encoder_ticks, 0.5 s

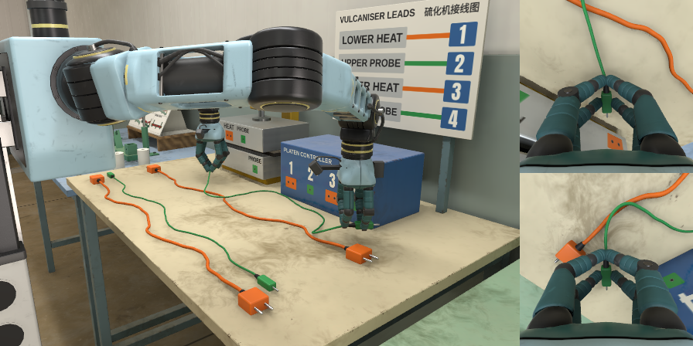R joints 102 61 -117 91 96 -74 -26, 498 -349 52, 0 0 -100, 58 81 0, 0, tips 19 -6 129, 19 4 128, -19 13 131, -19 -13 131. L joints 93 48 -104 98 90 -78 -2, 493 214 53, 0 0 -100, -63 78 0, 0, tips 19 5 132, 19 -6 132, -19 -12 130, -19 14 130. Torso joints 696. Base. Camera -110 -878 375, 56 78 -27, 81 -59 -1
3213,2739,718,3088,3137,1206,1754,0,19,-6,129,19,4,128,-19,13,131,-19,-13,131,3106,2594,864,3159,3074,1162,2030,0,19,5,132,19,-6,132,-19,-12,130,-19,14,130,696,0,0,2048

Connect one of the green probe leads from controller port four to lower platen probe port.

3222,2705,707,3116,3142,1220,1602,0,19,10,119,19,-20,111,-19,-22,109,-19,22,110,3097,2504,877,3128,3076,1156,1862,0,19,-19,117,19,26,109,-19,19,112,-19,-17,113,696,0,0,2048
